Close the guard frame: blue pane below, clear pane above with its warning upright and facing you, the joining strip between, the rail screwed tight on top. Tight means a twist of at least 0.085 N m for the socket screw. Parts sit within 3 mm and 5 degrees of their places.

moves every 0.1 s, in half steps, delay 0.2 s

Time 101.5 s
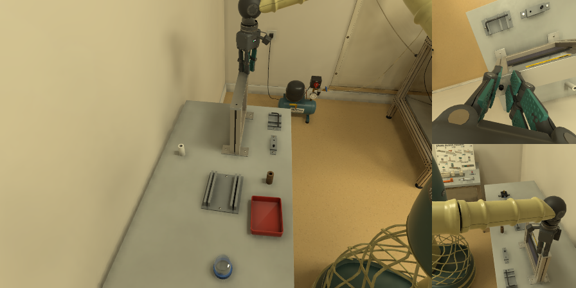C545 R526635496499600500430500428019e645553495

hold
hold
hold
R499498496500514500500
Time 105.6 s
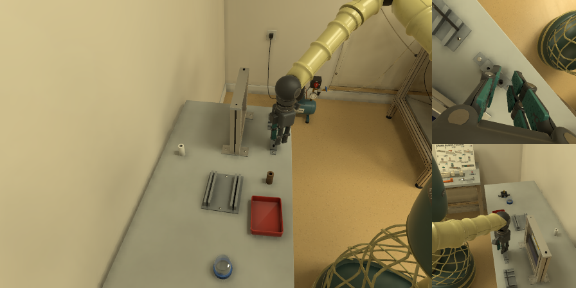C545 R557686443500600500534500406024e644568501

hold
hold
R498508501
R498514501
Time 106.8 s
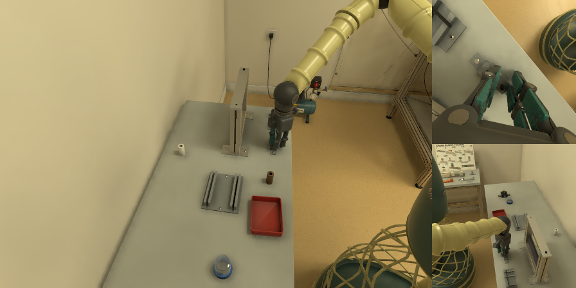C545 R556691444500600500533500406022e641570501

hold
hold
R499480498
R499458498
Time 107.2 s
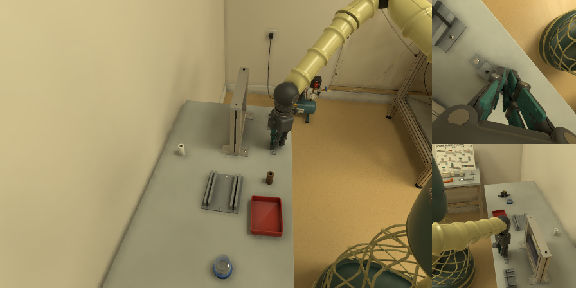C545 R557691443500600500533500406008e641570501

R500434500
R499422504
R498428501
R499444496
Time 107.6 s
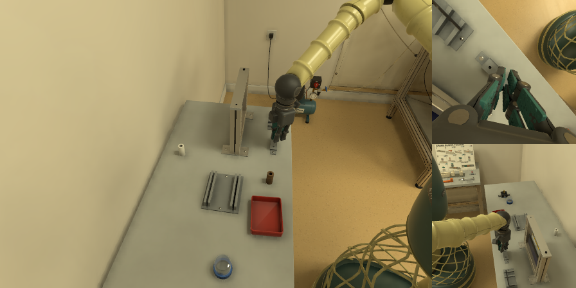C545 R557681444500600500533500406008e644567501

R499470496500500500500
hold
hold
hold
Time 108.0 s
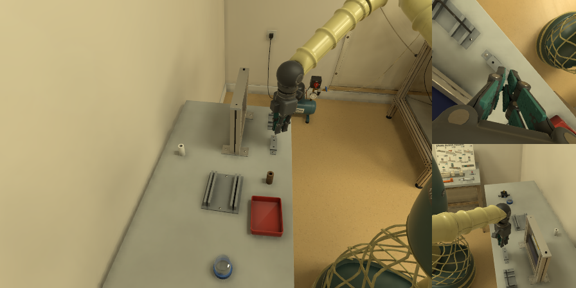C545 R556672443500600500533500406008e649562500

R495474498500472500500
R490448495500444500500e511494500
R483434495500430500500
R478434497500424500500
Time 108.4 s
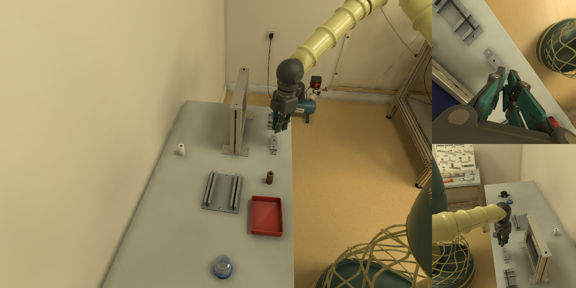C545 R556668443499600500546500411008e650562500

R470434498500420500500
R464434496502420499500
R459434498502420499500
R454438497500420500500
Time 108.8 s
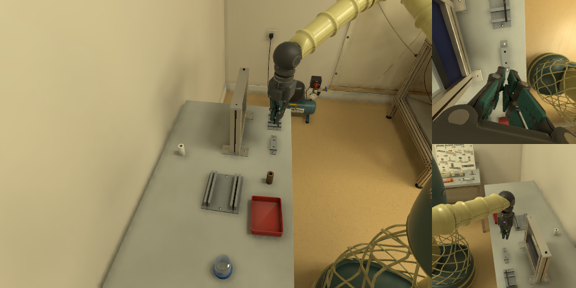C545 R550654443499600500587500450008e651559499

R452444496500422500500
R451446494500422500500
R449450493500420500500
R446454492502420499500
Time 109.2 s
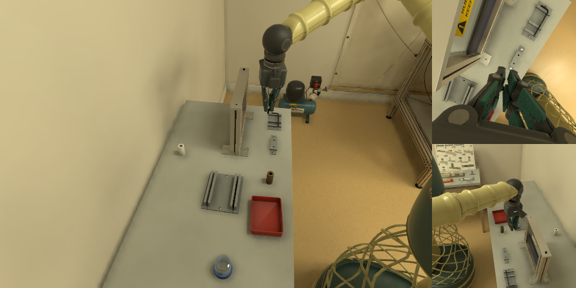C545 R541641442500600500600500507008e645555497

R444456492502420499500
R442456493500420500500e455502486
R440458492500420500500e454506484
R438462492501420502500
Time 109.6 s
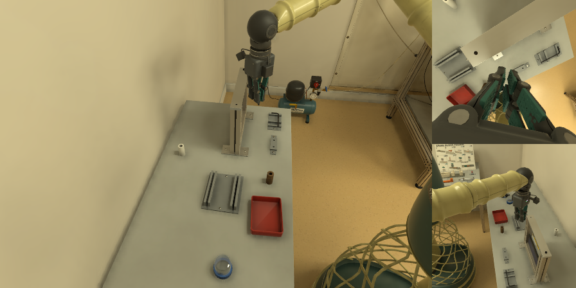C545 R529631441500600500579500562008e637553493

R435470491501422502500
R435478491500424500500
R449504493500434500500
R464526496501450502500
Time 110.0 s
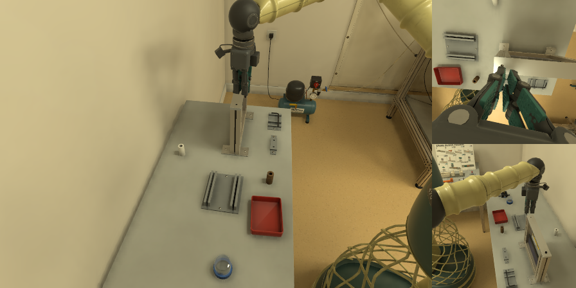C545 R515623440500600500531500595008e626554489

R485532499501472502500
R498528501
R502518499
hold
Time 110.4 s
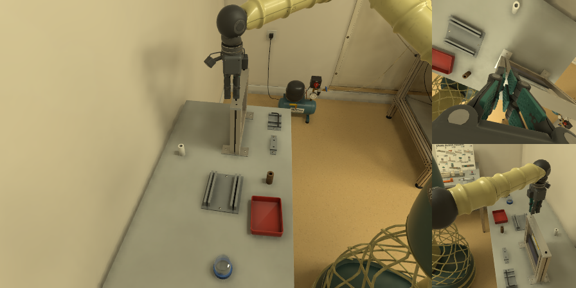C545 R509628439500600500501500600008e618558487

hold
hold
R502504499
R502508499
R500508500
